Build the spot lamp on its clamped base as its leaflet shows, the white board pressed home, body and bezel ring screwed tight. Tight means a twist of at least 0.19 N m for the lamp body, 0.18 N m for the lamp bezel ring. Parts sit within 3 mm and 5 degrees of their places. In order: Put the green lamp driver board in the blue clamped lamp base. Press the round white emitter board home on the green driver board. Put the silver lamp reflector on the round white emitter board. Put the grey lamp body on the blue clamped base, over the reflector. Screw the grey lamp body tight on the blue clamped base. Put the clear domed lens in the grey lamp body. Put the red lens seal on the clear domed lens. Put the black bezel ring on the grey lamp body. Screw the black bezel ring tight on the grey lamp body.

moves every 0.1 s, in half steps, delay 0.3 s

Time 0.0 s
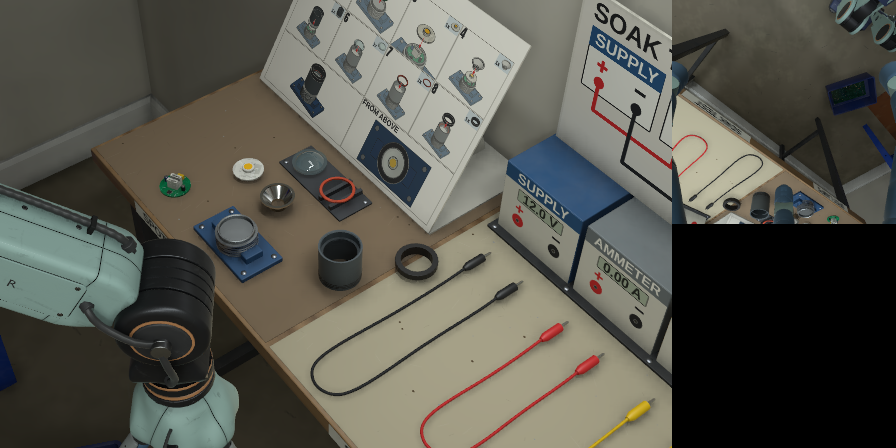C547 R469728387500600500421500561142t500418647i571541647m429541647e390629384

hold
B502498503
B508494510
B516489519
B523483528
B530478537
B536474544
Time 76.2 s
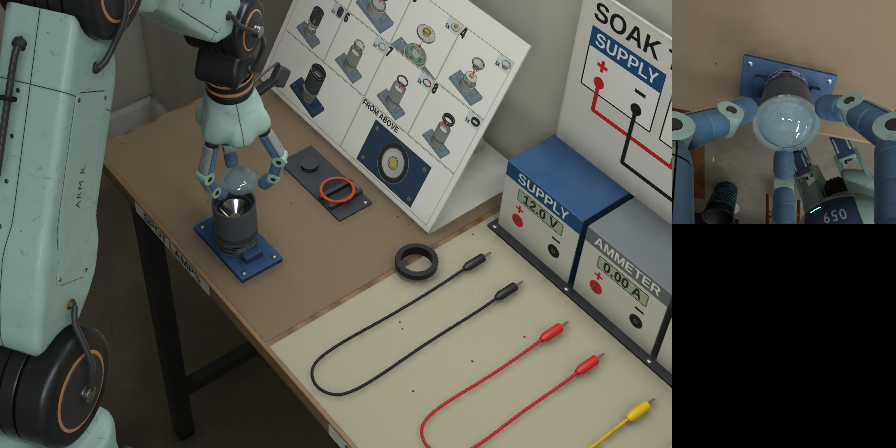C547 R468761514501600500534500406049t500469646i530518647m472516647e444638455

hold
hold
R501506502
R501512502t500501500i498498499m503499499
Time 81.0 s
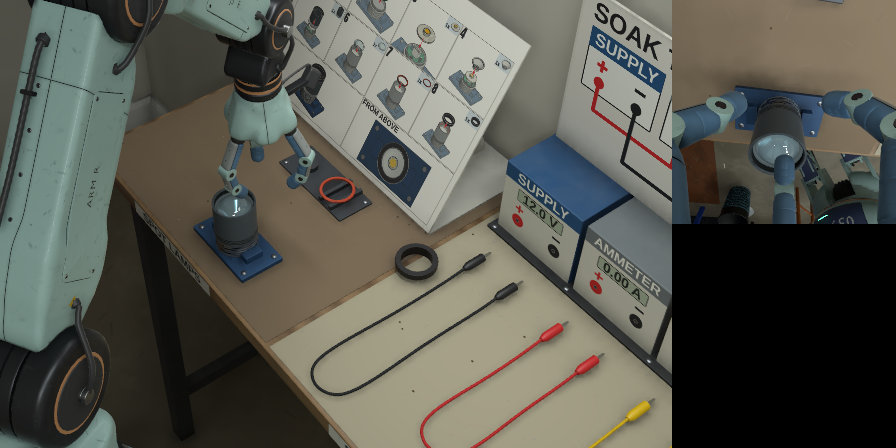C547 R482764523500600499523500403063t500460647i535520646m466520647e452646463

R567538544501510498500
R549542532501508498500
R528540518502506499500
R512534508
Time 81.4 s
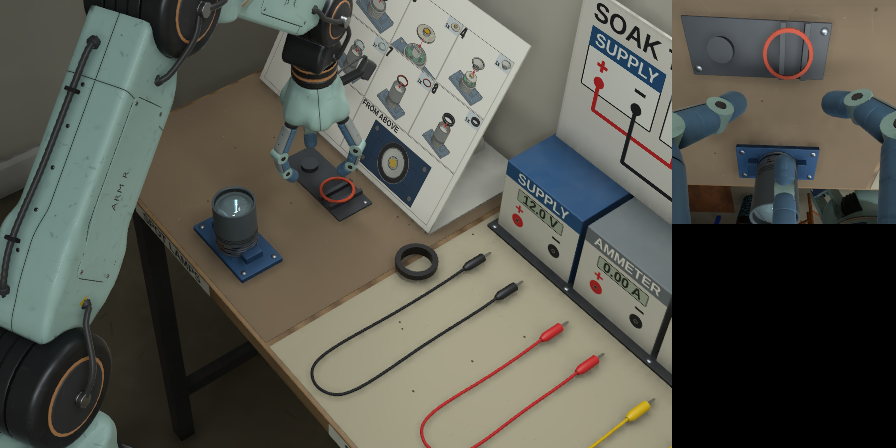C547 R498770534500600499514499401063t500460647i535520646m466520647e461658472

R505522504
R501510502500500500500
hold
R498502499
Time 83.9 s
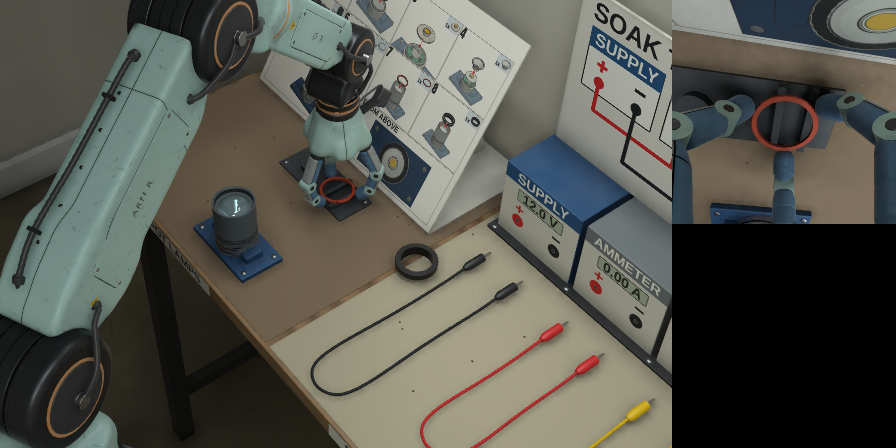C547 R502786537500600500527500404051t500468647i530518647m472516647e466669478

Rt500502500
R500496500
R500492500m502499500
R500486500
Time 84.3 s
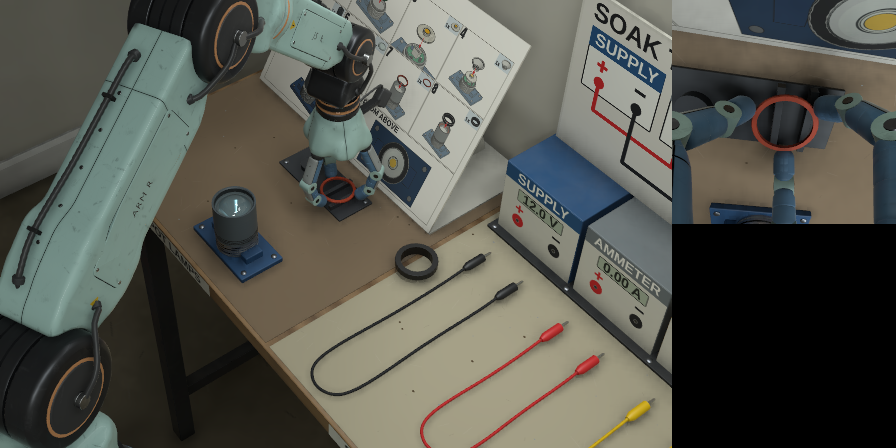C547 R502786536500600500527500404049t500468646i529517647m472516646e466669478

R500480500
R500474500
R500478500
R500490500
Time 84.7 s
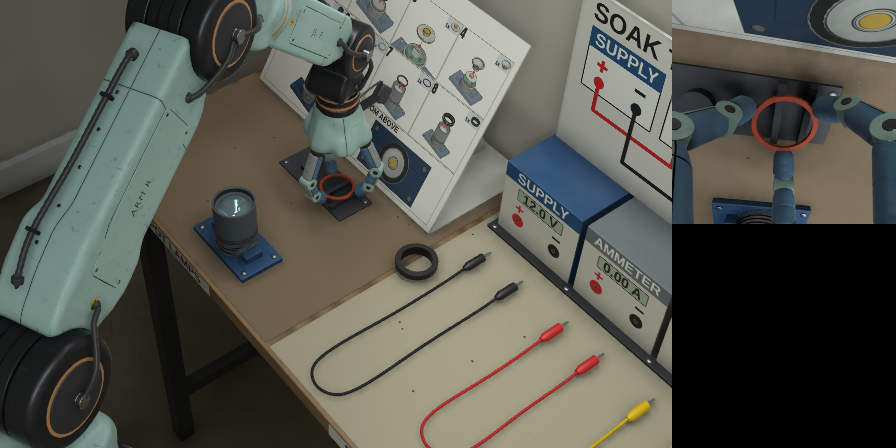C547 R502783537500600500527500404049t500468646i528517647m472516646e466668478

hold
hold
R498484499
R495466496
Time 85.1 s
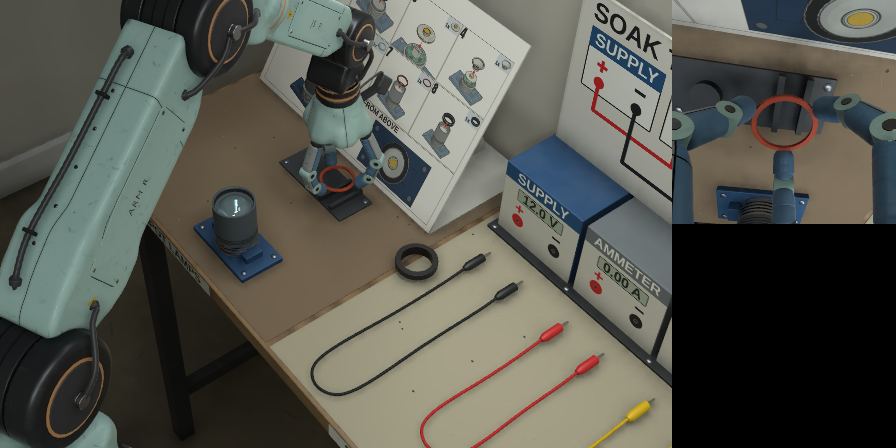C547 R502780536500600500527500404049t500468646i528517647m472516646e465666477

R483452487
R470444479
R456448471
R448460463
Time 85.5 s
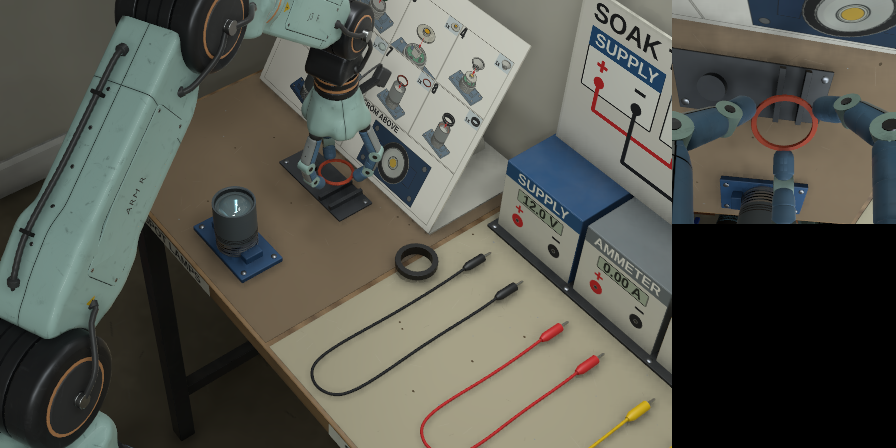C547 R501773535500600500527500404049t500468646i528517647m472516646e463661474

R443470459
R439478458
R439484458
R437486457
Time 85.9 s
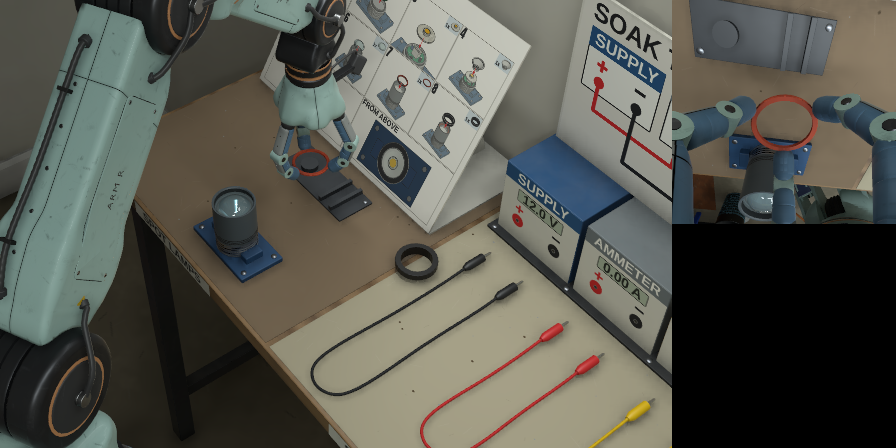C547 R490764528500600500527500404049t500468646i528517647m472516646e455650466

R438488456
R438492456
R450500465
R463506475
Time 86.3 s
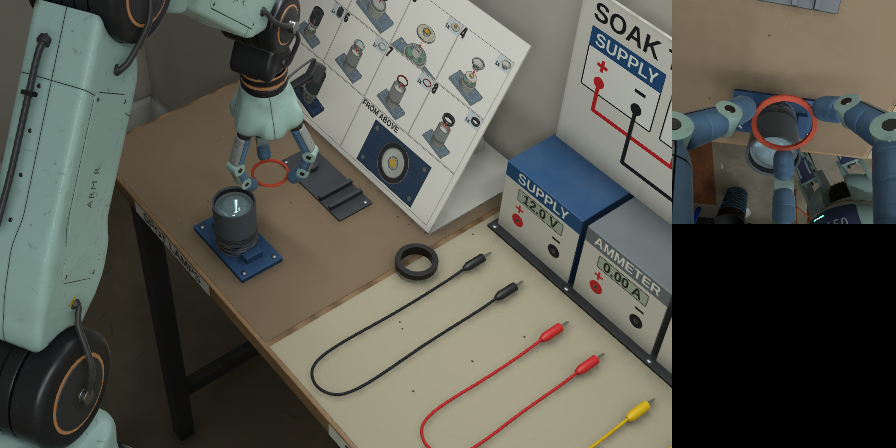C547 R476761518500600500527500404049t500468646i528517647m472516646e448641458

R481510486
R493508496
hold
R500502500
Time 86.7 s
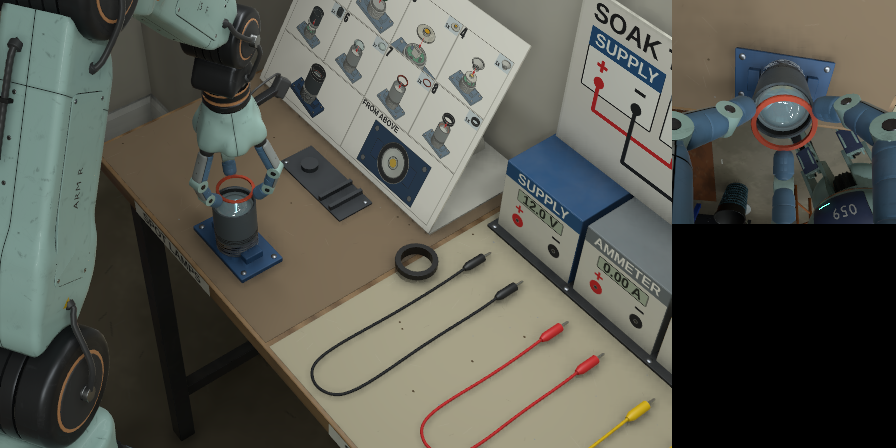C547 R468762512500600500527500404049t500468646i528517647m472516646e444638455

hold
hold
R501504502
R501510502
R500510500
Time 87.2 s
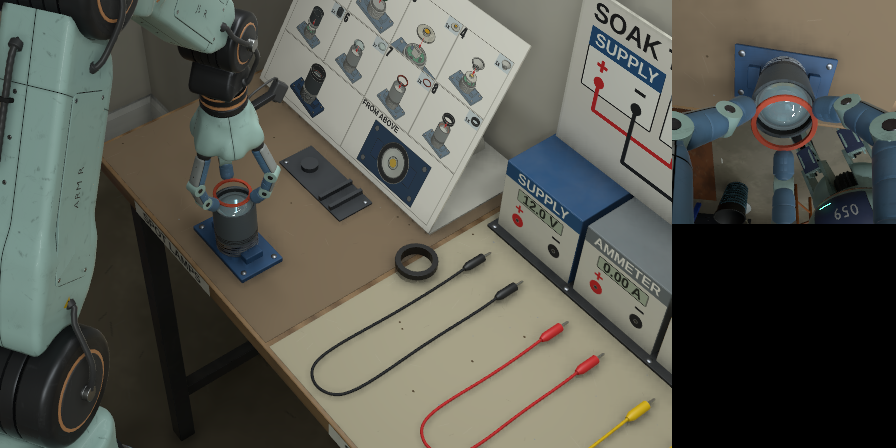C547 R468762512500600500527500404049t500468646i528517647m472516646e444638455

R500510500
R500508500
R500508500
R500506500
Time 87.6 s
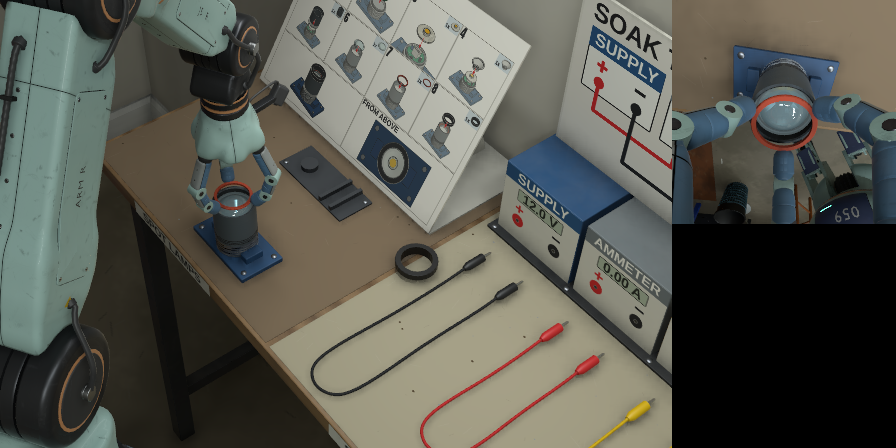C547 R468764513500600500527500404049t500468646i528517647m472516646e445639457

R500504500
hold
hold
hold
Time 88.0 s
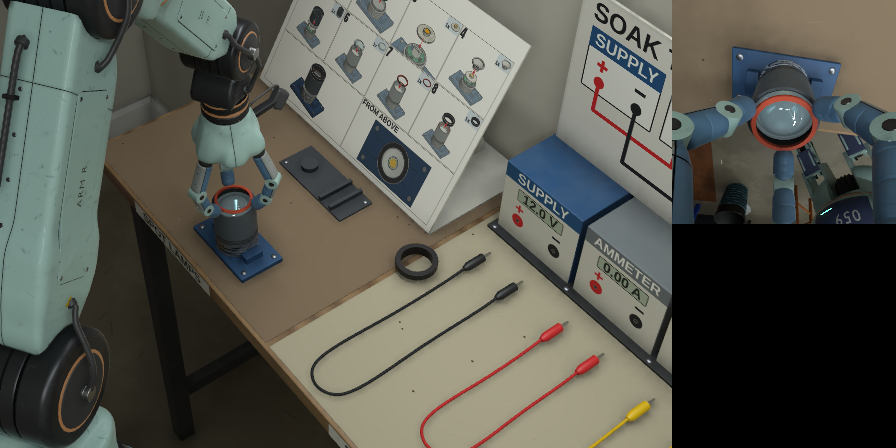C547 R468766513500600500527500404049t500468646i528517647m472516646e445640457

Rt500501500i499499500m501499500
Rt500499500i499500500m501500500
Rt500498500i502501500m498501500
Rt500496500i504502500m496502500
Rt500494500i506503500m494504500
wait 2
Rm499501500
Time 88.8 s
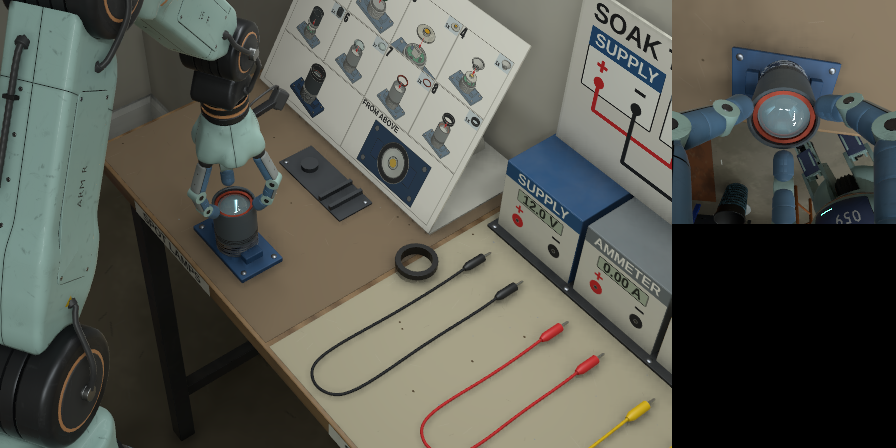C547 R468766513500600500527500404057t500463647i531518647m468518647e445640457

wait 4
R504490499t500494500i505502500m495503500
R511482499500496500500
R533486495500478500500i504502500
R554494492500456500500
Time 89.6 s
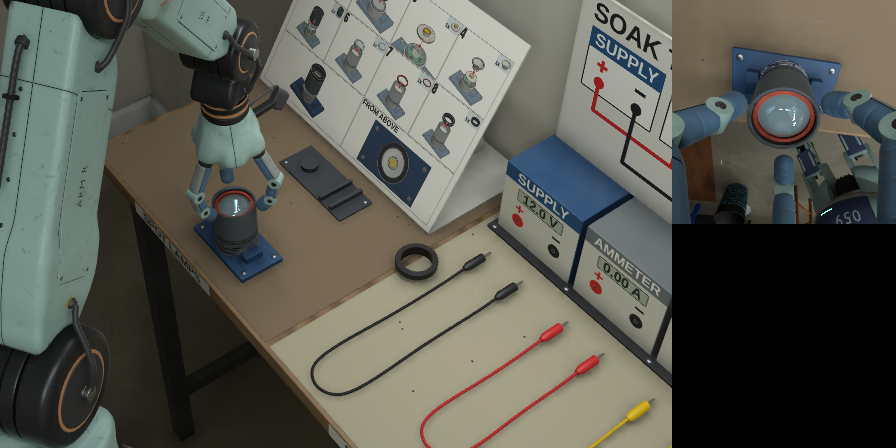C547 R468766512500600500527500404063t500460647i534520647m466520647e445640457

R565500491500434500500
R565504491500420500500
R563510489501414498500
R563510489501410498500
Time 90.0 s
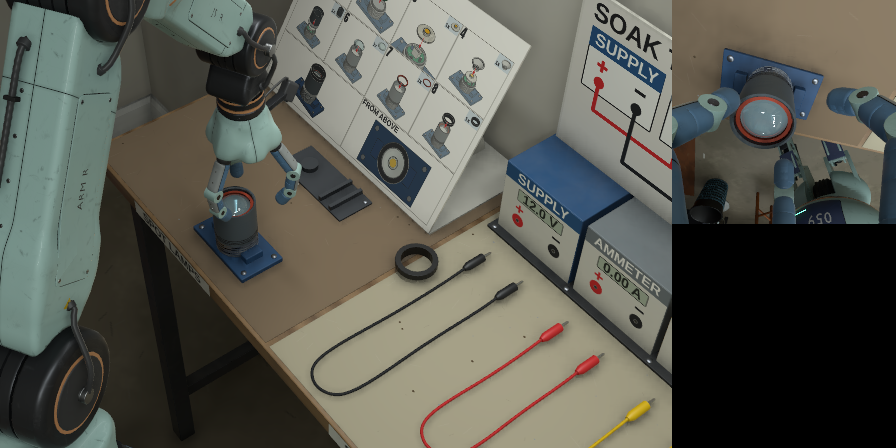C547 R476763511500600500549500413074t500455647i539522647m461523647e449640456

R565510489500410500500
R565512491500412500500
R565512491501410498500
R563512491501410498500
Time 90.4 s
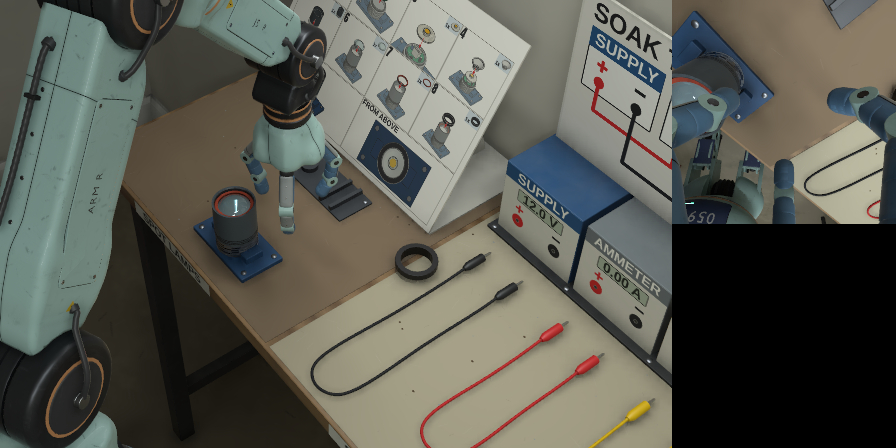C547 R490765509500600500592500461074t500455647i539522647m461523647e455643457

R561512490500412500500
R563512491498410499500
R563512491501412498500
R565514489501412498500
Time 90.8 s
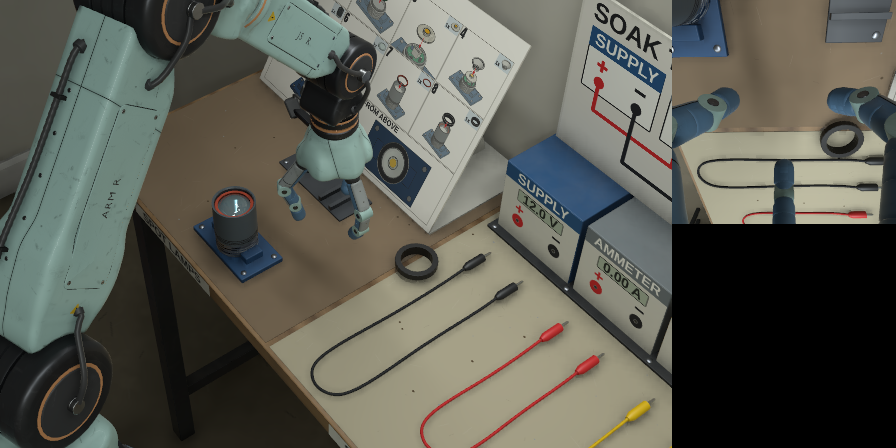C547 R505767507500600500596500527074t500455647i539522647m461523647e463647459

R563518489501414498500
R558522491500420500500
R550528493500434500500
R540532492501450498500
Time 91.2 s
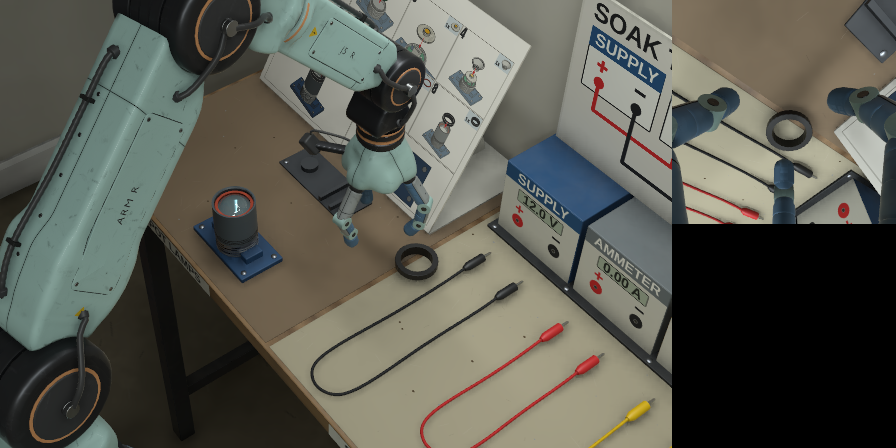C547 R519770505500600500559500581074t500455647i539522647m461523647e471652459

R524528494501474498500
R511520499501492498500
R502512501
hold
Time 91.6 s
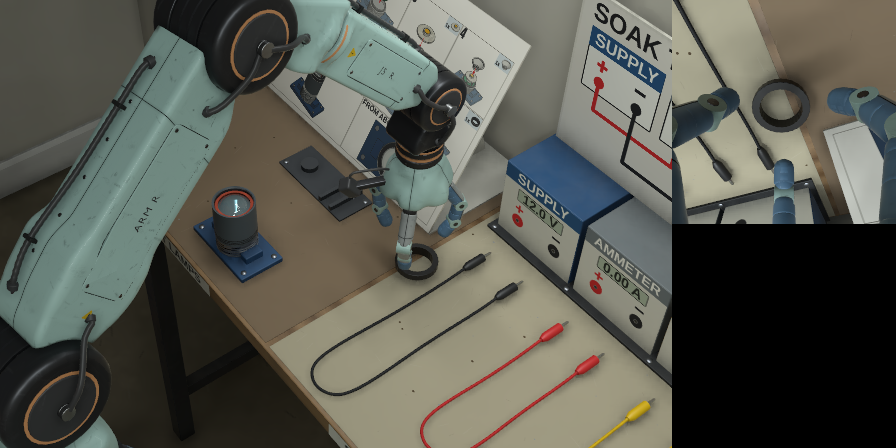C547 R529777503500600500518500598074t500455647i539522647m461523647e478658461

hold
hold
R500510500
R498522501
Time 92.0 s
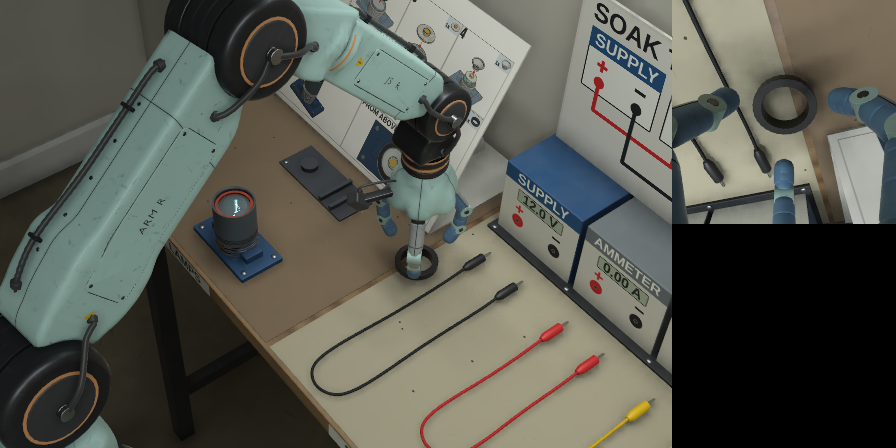C547 R529779503500600500517500599074t500455647i539522647m461523647e478659461

R498528501
R500526500
R500522500
R500514500
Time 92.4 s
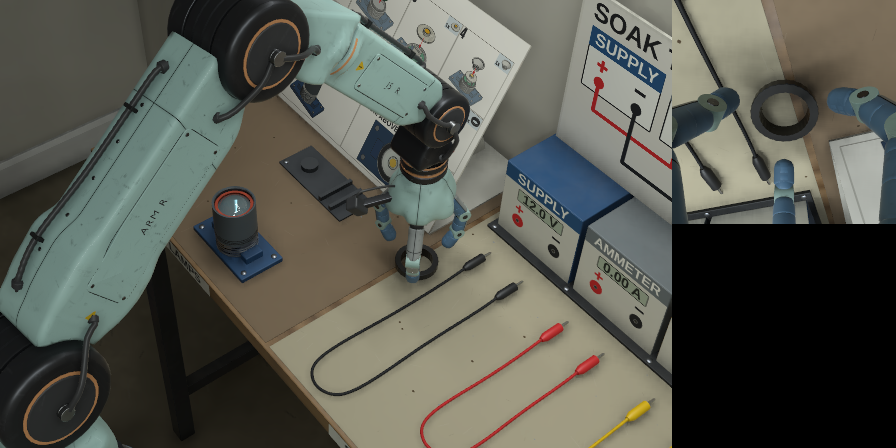C547 R529782503500600500517500599074t500455647i539522647m461523647e479661462

R500510500
R500508500
hold
hold
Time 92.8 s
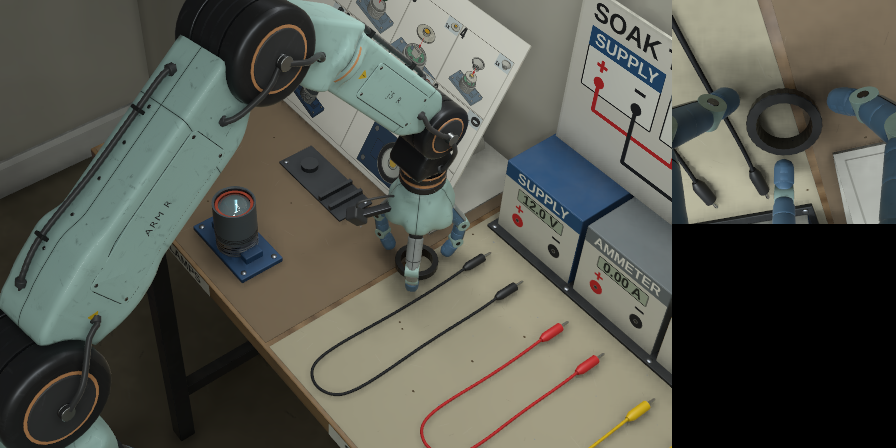C547 R529786503500600500517500599074t500455647i539522647m461523647e480663463

hold
Rt500512500i489494500m510494500
hold
Rt500511500m510494500
Rt500503499i495497499m505497499
Rt500506498i492495497m508495497
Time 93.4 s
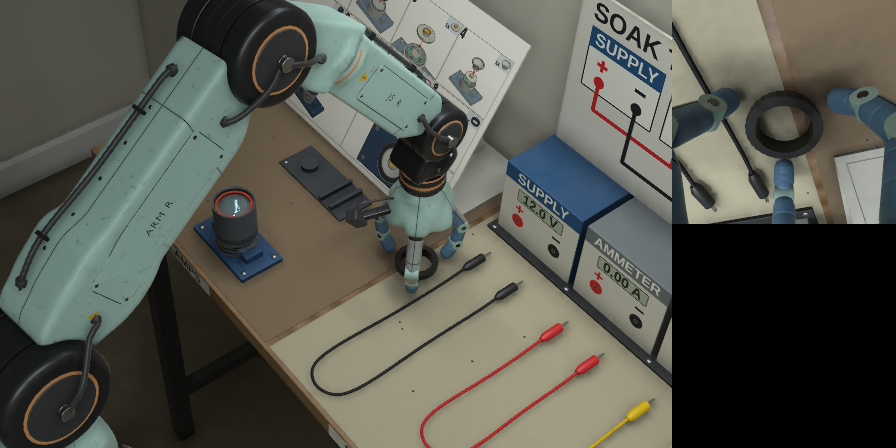C547 R529787503500600500517500599064t500460647i534520647m465520647e480663464

Rt500507497i490494496m510494496
R500498500m510495497
R500496500t500507498i491495497
R500490500m509495498
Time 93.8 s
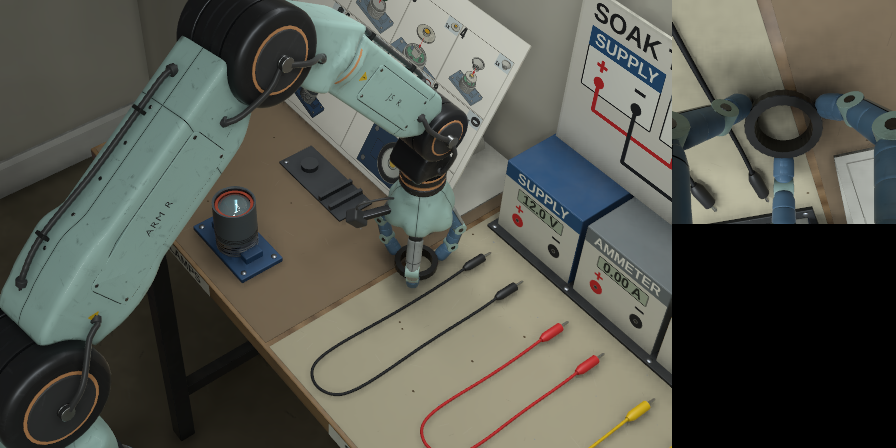C547 R529787503500600500517500599054t500465646i530517646m469518646e480663464

R500486500
R500480500
R500474500
R500478500
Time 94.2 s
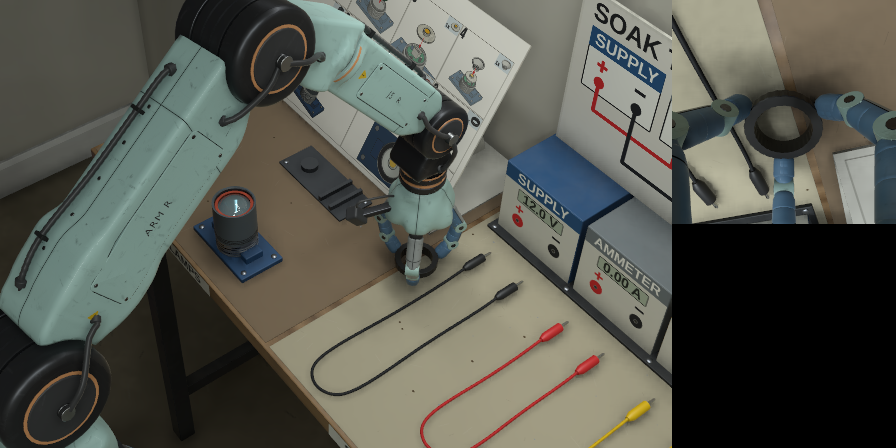C547 R529785503500600500517500599054t500465646i530517646m469518646e480662463

hold
R500498500
hold
hold
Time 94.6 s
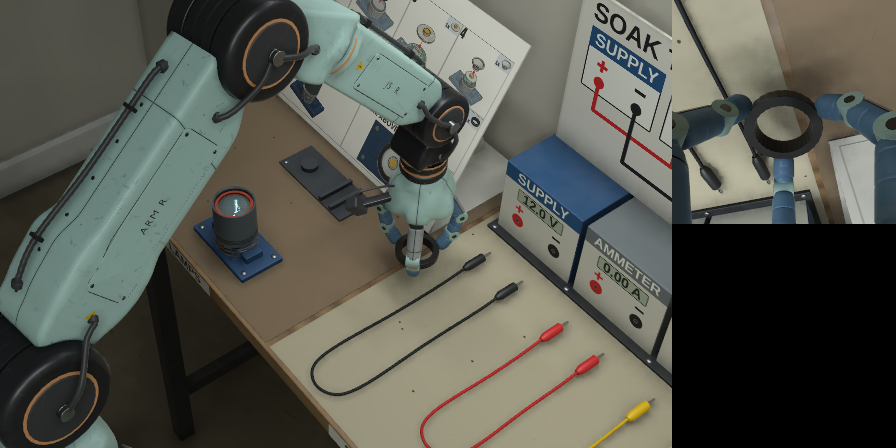C547 R529781503500600500517500599054t500465646i530517646m469518646e479660462

R498484501500476500500
R489468501500450500500
R468454503498430499500
R446450508498416499500
R426456511499408502500
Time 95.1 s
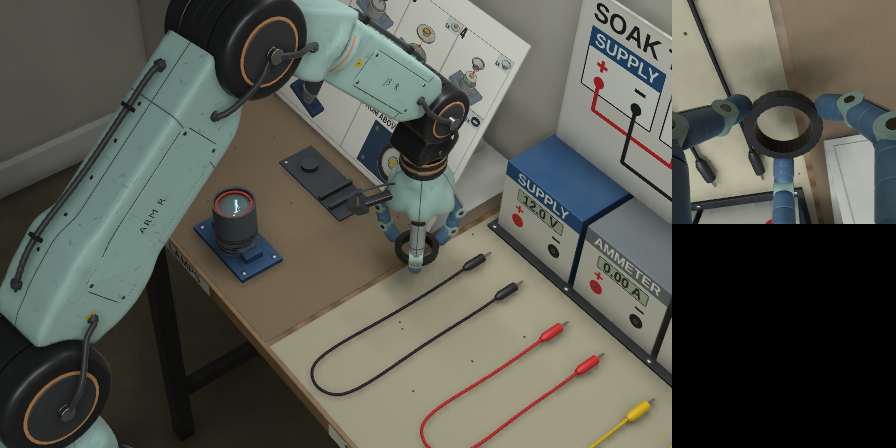C547 R528777503500600501498499600054t500465646i530517646m469518646e477658461

R414464511499406502500
R411474513500408500500
R408478516500408500500
R408480516498408501500
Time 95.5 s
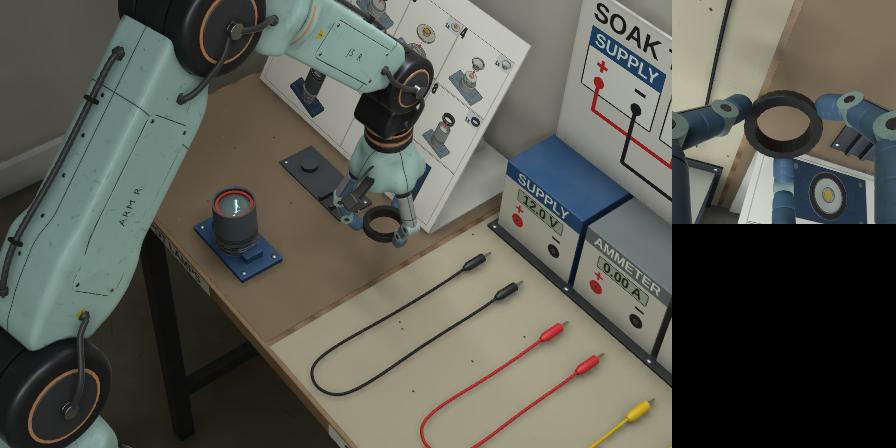C547 R513768505500600500437500577054t500465646i530517646m469518646e466648458

R406478515498406501500
R409480512499408502500
R411482513499408502500
R415486514499412502500
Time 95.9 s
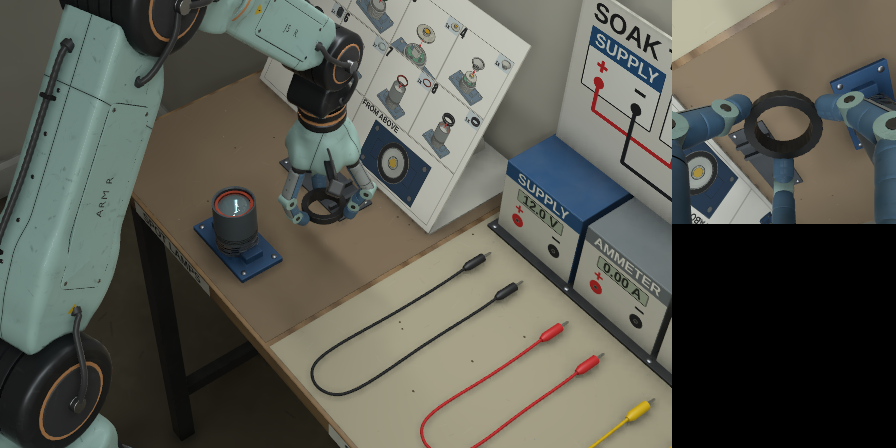C547 R493763509501600500402501517054t500465646i530517646m469518646e455642456

R422492513499416502500
R437500511499430502500
R457506507499452502500
R476508504502474501500
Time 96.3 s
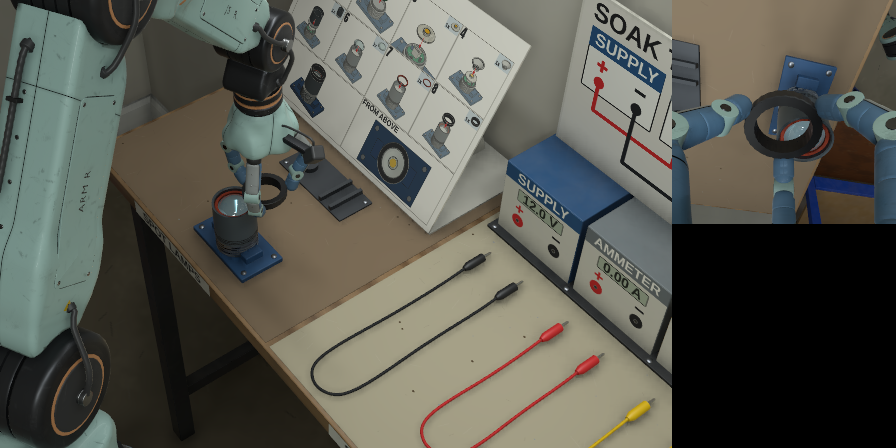C547 R474760511501600500413500451054t500465646i530517646m469518646e446638454

R491508502
hold
R500502500
R500500500
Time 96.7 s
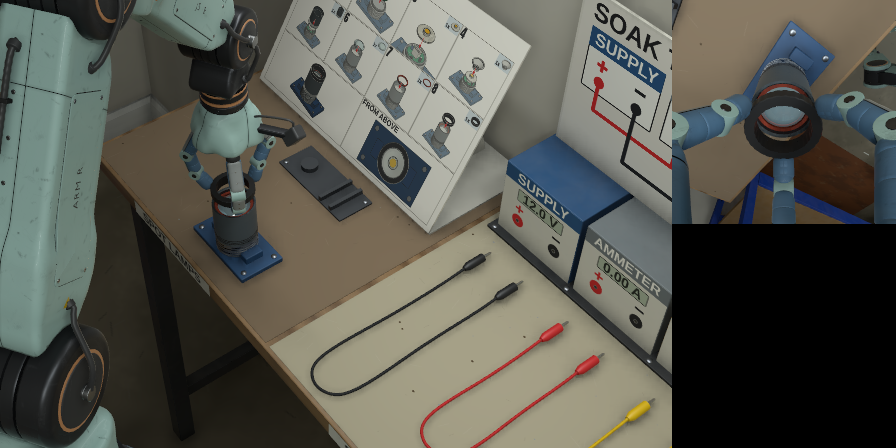C547 R468762512501600500426501432054t500465646i530517646m469518646e444638455

hold
R500500500500498500500
R500506500500484500500
R502510501500472500500
R502508501500480500500
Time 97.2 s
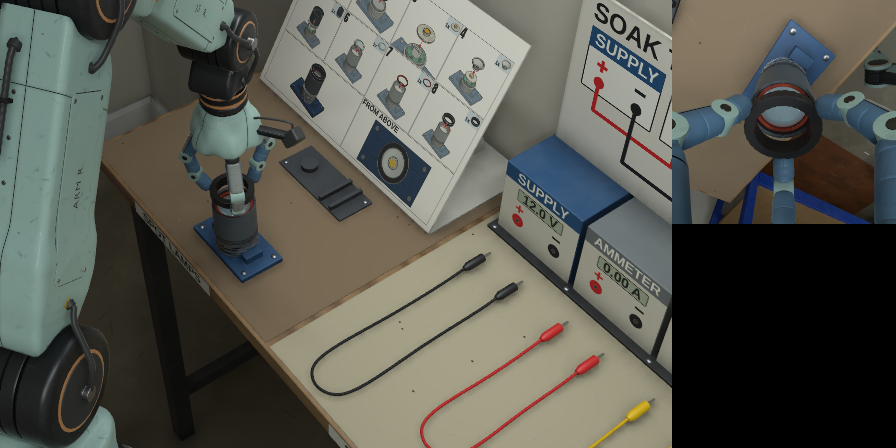C547 R468762512500600500427500432054t500465646i530517646m469518646e444638455

R502506501
R500506500
R500508500
R498508499
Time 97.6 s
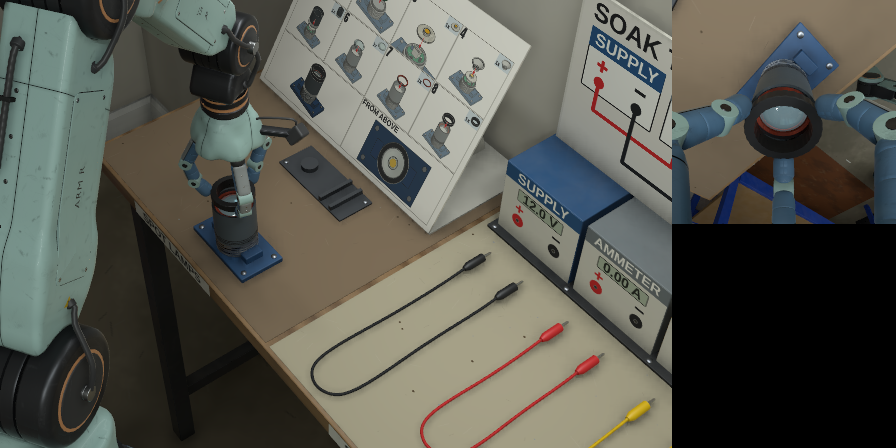C547 R468763512500600500436500423054t500465646i530517646m469518646e444639456

R498506499
R500504500
hold
R500502500
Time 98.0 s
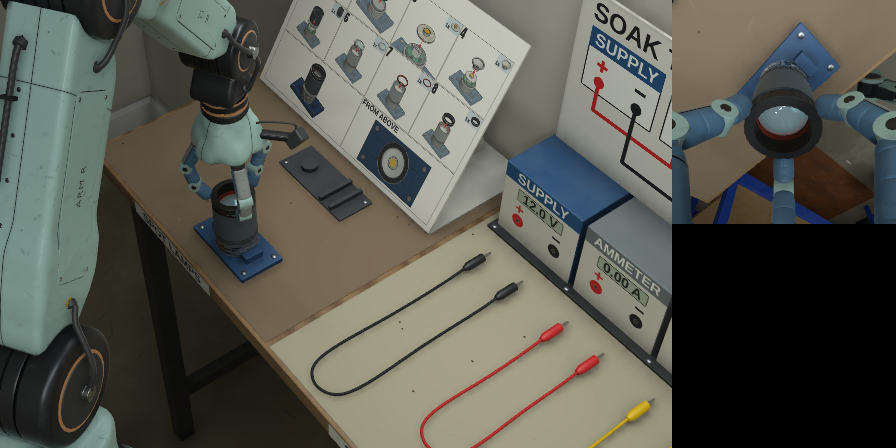C547 R468765512500600500436500423054t500465646i530517646m469518646e445639457

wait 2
R500500500500526500500t500509498i490494497m511493496
R500500500500554500500t500510497i488493496m513492495
R500500500500580500500t500511497i487493496
R500500500500604500500m513492496
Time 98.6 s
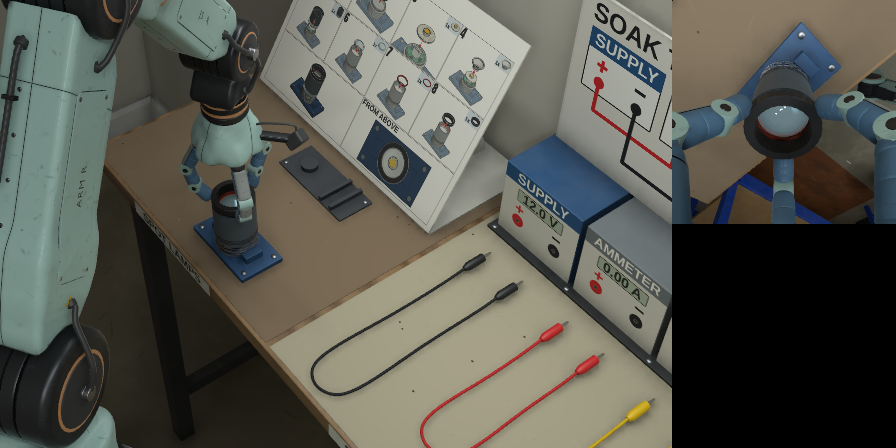C547 R468765512500600500434500425054t500465646i530517646m469518646e445640457

R500500500500614500500
R500500500500616500500
R500500500500614500500
R500500500500614500500
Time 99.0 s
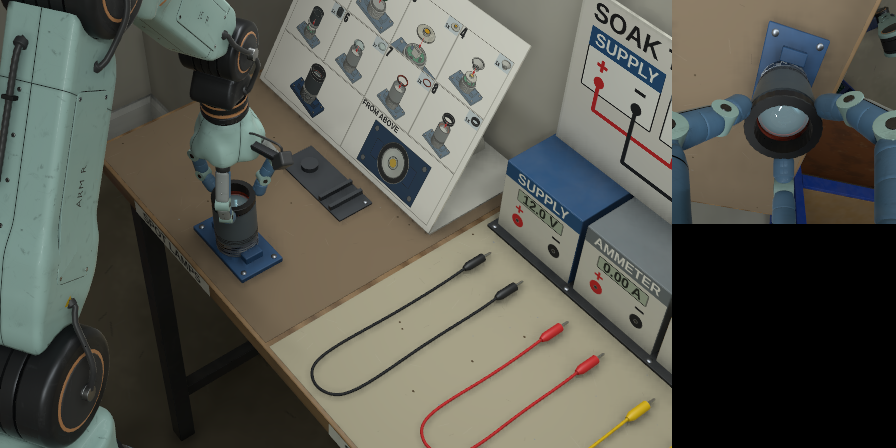C547 R468765512500600500402500481054t500465646i530517646m469518646e445640457

R499500502500614500500
R499500502500618500500
R500500500500616500500
R500500500502614501500
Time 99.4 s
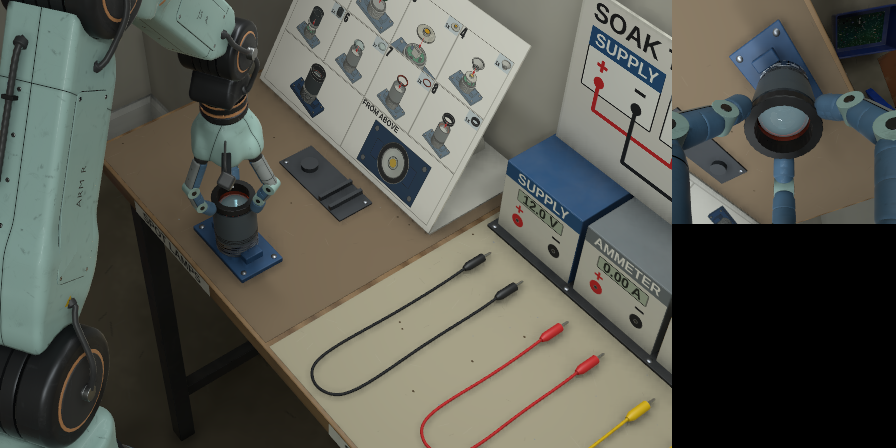C547 R468765513501600500422500562054t500465646i530517646m469518646e445640457

R502500501502614501500
R502500501500614500500
R501500502500614500500
R502500501500614500500
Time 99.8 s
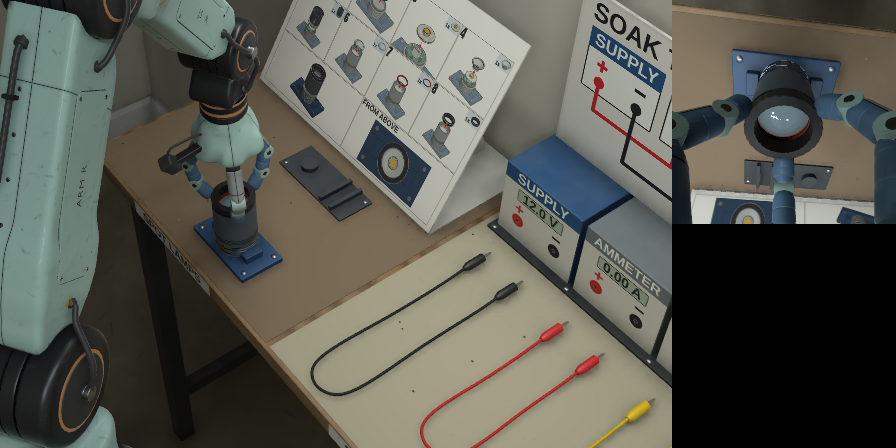C547 R468765513500600500499500600054t500465646i530517646m469518646e445640457

R502500501500616500500
R502500501500612500500
R502500501502614501500
R500500500502614501500
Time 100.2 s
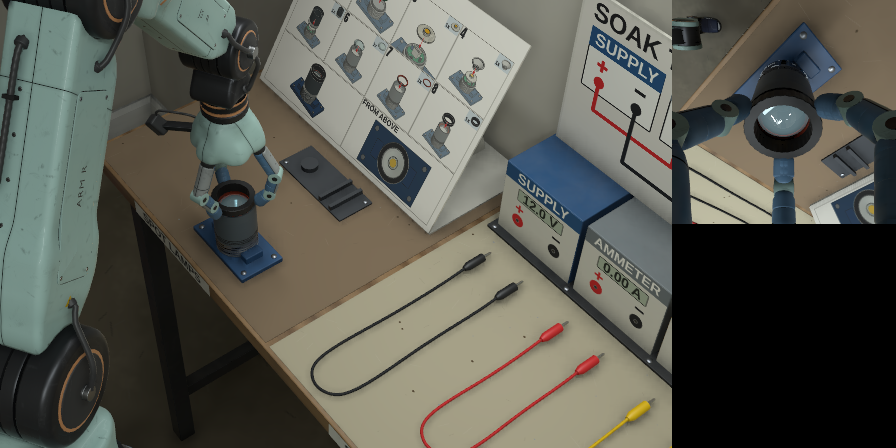C547 R468765513500600500576500565054t500465646i530516646m470518646e445640458

R500500500500614500500
R501500498500616500500
R501500498500616500500i487494496m512491496
R501500498500616500500
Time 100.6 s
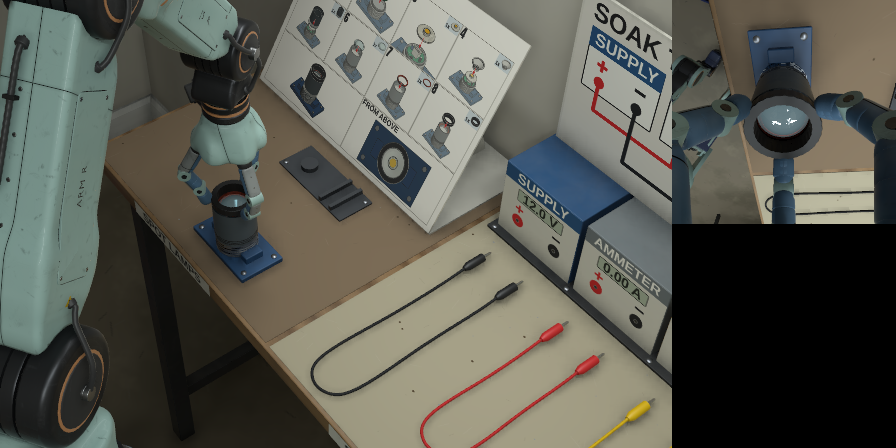C547 R468766513500600500599500484054t500465646i530516646m469517646e445640457

R500500500500616500500
R500500500500612500500
R501500498500596500500
R501500498500570500500
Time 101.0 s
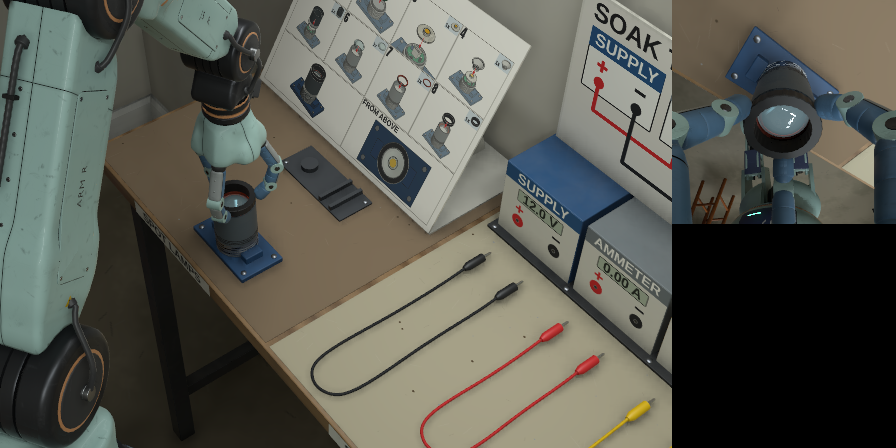C547 R468766513500600500552500414054t500465646i530517646m469517646e445640457

R500500500498540499500
hold
hold
hold
